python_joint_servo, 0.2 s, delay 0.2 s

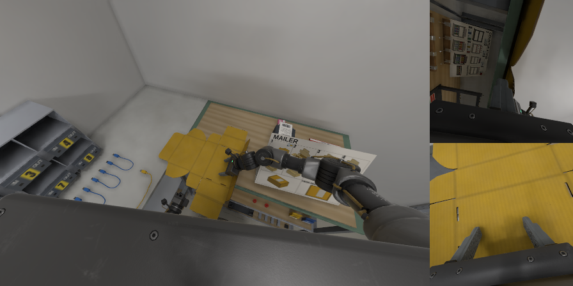R joints 47 20 -89 82 -33 -18 52, 466 -1 27, 15 55 -82, 97 -25 0, 80. L joints -3 16 -76 51 73 23 -37, 359 186 -9, 96 -26 1, -1 0 100, 0. Torso joints 903. Base. Head 7 56. Camera 118 8 787, 56 7 -83, 12 -99 0
right.servo_j([0.824, 0.354, -1.557, 1.425, -0.573, -0.322, 0.900])
right.gripper.move(0.080)
left.servo_j([-0.054, 0.287, -1.333, 0.887, 1.271, 0.398, -0.649])
left.gripper.move(0.000)
torso.move(0.903)
base.move(0.000, 0.000, 0.000)
head.move(0.120, 0.978)

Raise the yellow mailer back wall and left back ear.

right.servo_j([0.817, 0.340, -1.564, 1.391, -0.566, -0.316, 0.887])
left.servo_j([-0.043, 0.276, -1.301, 0.880, 1.232, 0.410, -0.660])
head.move(0.118, 0.976)
